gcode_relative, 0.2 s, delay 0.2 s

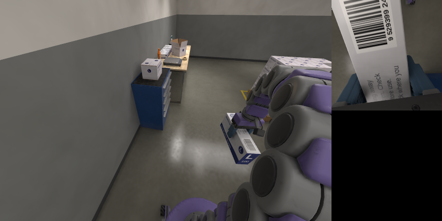R 391 -182 432, 0 0 -100, 0 100 0, 57. Base. Head 3 42. Camera 58 146 880, 74 4 -68, 5 -100 0

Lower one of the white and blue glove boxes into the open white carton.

G91 G1 X0.0 Y0.0 Z0.0 A0.0 B0.0 C0.0 S46.7
M100 (base) 48.5 -10.8 -3.8
